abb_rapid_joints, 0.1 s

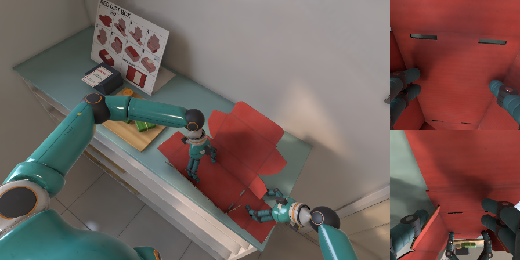R joints 70 72 -56 96 115 -55 -147, 521 -182 851, 7 64 -76, -99 12 0, 68, tips 0 -43 146, 12 42 147, -12 42 146. L joints 92 48 -71 89 98 -69 -129, 512 40 841, -8 -36 -93, 99 -11 -5, 88, tips 0 53 145, 12 -52 146, -12 -52 147. Torso joints 430. Base. Camera 158 -110 1645, 49 29 -82, 59 -80 7
T_ROB_R: MoveAbsJ [69.8,72.0,-56.3,95.7,114.5,-55.4,-147.2], vmax, fine, tool0;
T_ROB_R: g_MoveTo 67.9;
T_ROB_R: Set_thumb [0.0,-43.3,145.6];
T_ROB_R: Set_index [11.5,41.7,146.6];
T_ROB_R: Set_middle [-11.5,41.8,146.5];
T_ROB_L: MoveAbsJ [91.6,48.1,-71.1,88.7,98.3,-69.4,-129.3], vmax, fine, tool0;
T_ROB_L: g_MoveTo 88.3;
T_ROB_L: Set_thumb [0.0,53.2,144.7];
T_ROB_L: Set_index [11.5,-52.2,146.3];
T_ROB_L: Set_middle [-11.5,-52.3,146.9];
Set_torso [429.8];
Set_base [0.0,0.0,0.0];

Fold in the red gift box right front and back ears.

T_ROB_R: MoveAbsJ [68.4,73.8,-55.5,99.9,114.4,-53.4,-145.5], vmax, fine, tool0;
T_ROB_R: g_MoveTo 68.7;
T_ROB_R: Set_thumb [0.0,-43.5,145.6];
T_ROB_R: Set_index [11.5,42.0,146.7];
T_ROB_R: Set_middle [-11.5,42.6,146.5];
T_ROB_L: MoveAbsJ [90.8,47.6,-71.7,88.2,97.5,-68.7,-129.7], vmax, fine, tool0;
T_ROB_L: g_MoveTo 91.2;
T_ROB_L: Set_thumb [0.0,57.1,144.6];
T_ROB_L: Set_index [11.5,-49.3,147.6];
T_ROB_L: Set_middle [-11.5,-52.8,146.6];
Set_base [0.2,-0.1,0.0];
